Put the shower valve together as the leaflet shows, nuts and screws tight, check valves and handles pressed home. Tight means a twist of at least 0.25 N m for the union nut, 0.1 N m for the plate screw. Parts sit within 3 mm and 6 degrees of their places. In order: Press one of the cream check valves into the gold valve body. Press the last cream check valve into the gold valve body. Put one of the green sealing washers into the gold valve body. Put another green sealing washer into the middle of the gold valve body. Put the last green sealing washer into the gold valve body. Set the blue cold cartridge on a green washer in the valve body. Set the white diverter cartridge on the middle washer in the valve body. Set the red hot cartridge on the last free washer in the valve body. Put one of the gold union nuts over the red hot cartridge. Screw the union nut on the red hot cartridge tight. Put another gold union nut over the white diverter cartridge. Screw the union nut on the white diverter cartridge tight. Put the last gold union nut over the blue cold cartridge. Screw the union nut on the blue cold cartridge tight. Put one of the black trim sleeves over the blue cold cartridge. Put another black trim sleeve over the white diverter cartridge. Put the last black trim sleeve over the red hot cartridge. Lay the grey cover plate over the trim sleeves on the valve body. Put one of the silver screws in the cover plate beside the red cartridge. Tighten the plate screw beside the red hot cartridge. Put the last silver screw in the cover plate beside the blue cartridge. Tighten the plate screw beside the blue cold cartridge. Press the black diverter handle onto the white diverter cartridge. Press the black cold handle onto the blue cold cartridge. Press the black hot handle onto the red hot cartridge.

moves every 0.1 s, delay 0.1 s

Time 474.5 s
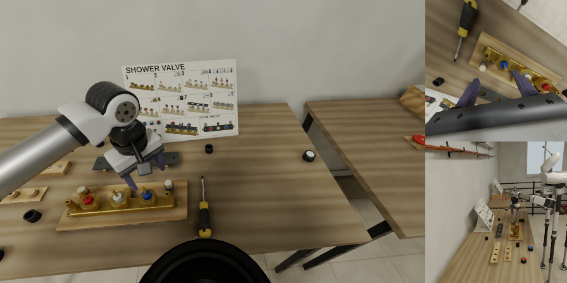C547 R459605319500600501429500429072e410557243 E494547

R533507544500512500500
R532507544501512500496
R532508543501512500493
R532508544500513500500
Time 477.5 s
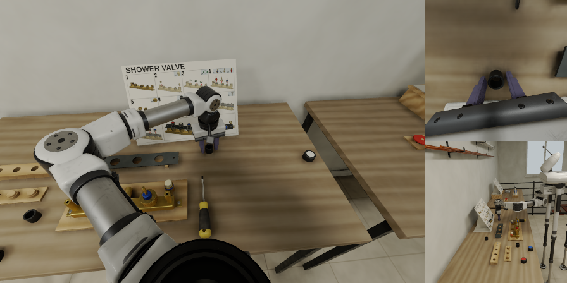C547 R497638370500600500405500470043e431571308 E494547

R500500500500500500480
hold
hold
hold
hold
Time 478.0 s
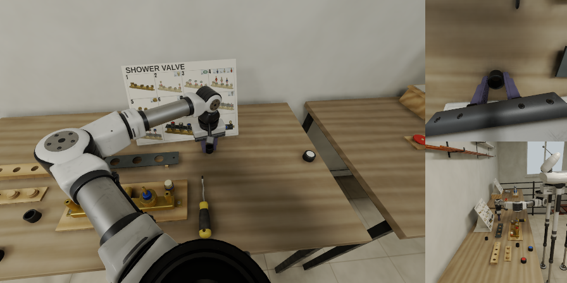C547 R497638370500600500405500470031e431571308 E494547

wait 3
R500491499
R499480499
R499466500
R500457501
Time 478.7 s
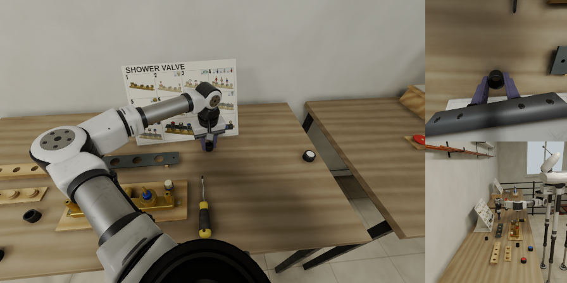C547 R497635369500600500405500470031e430569308 E494547

R500451501
R500448500
R496449496
R491453489
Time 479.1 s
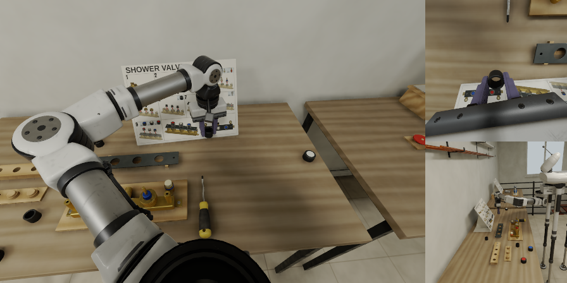C547 R497613370500600501405500470031e431560307 E494547

R482468476499499500500
R475483465499498500500
R470495459500497500500
R468499457
